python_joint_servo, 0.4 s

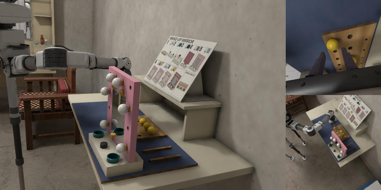R joints 42 105 -97 96 -93 91 -62, 801 -13 82, 14 -31 -94, 91 42 -1, 42. Torso joints 548. Base. Camera 909 -1170 501, -2 96 -28, 100 4 7
arm.servo_j([0.724, 1.829, -1.697, 1.673, -1.631, 1.593, -1.074])
arm.gripper.move(0.042)
torso.move(0.548)
base.move(0.000, 0.000, 0.000)

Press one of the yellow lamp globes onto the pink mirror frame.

arm.servo_j([0.726, 1.816, -1.711, 1.679, -1.647, 1.578, -1.064])
